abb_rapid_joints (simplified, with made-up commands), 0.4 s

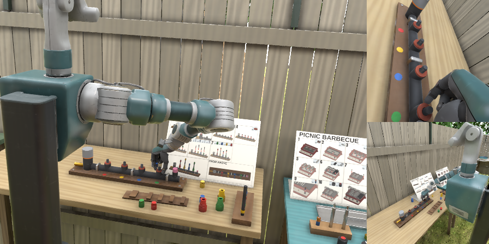R joints 76 57 -107 93 107 -29 -43, 525 -175 66, 1 1 -100, 47 88 1, 18, tips 15 24 124, 15 70 126, 6 45 71, -10 40 65, -21 39 59. Torso joints 819. Base. Camera -869 -568 745, 93 20 -30, 22 -97 5
MoveAbsJ [75.9,56.6,-106.6,92.7,107.3,-29.4,-42.6], v10, fine, tool0;
g_MoveTo 17.9;
Set_thumb [14.8,24.2,124.3];
Set_index [15.0,69.7,125.5];
Set_middle [6.1,44.5,71.5];
Set_ring [-9.9,40.0,65.4];
Set_little [-21.1,39.2,58.8];
Set_torso [818.8];
Set_base [0.0,0.0,0.0];

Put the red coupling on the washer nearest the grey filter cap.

MoveAbsJ [77.8,57.7,-106.2,94.5,106.4,-31.2,-40.6], v50, fine, tool0;
g_MoveTo 17.8;
Set_thumb [14.9,24.0,124.4];
Set_index [14.9,69.5,125.5];
Set_middle [6.1,44.6,73.5];
Set_ring [-9.9,40.0,66.0];
Set_little [-21.3,39.5,59.2];
Set_base [0.0,0.1,0.0];
